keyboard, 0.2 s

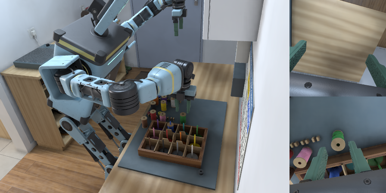R 113 662 876, 0 100 -1, 93 0 -38, 40. L 152 442 1326, 0 100 0, 33 0 94, 110. Base. Camera 751, -5 55 83, 100 9 0

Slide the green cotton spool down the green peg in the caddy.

R> f4
